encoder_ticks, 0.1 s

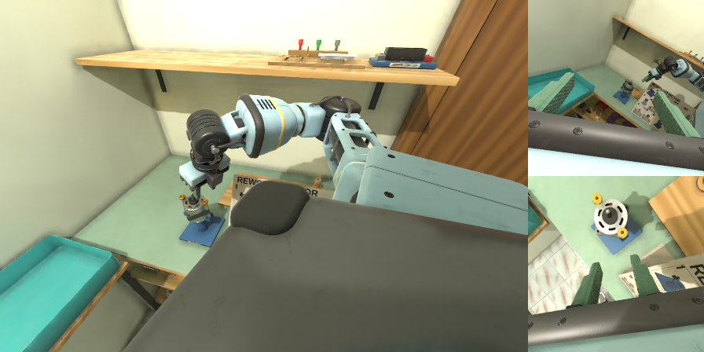R joints 104 73 -87 129 -106 85 69, 418 -337 271, 36 -7 -93, -21 -98 0, 41. L joints 3 42 64 137 -56 75 -7, 274 349 470, 62 -78 -7, -75 -62 21, 110. Torso joints 497. Base. Head -61 39. Camera 82 -75 634, 38 -68 -63, -87 -49 0
3236,2874,1055,3516,837,3019,2829,41,2084,2528,2777,3609,1408,2906,1965,110,497,0,0,2048,1355,2489

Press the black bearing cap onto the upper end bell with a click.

done
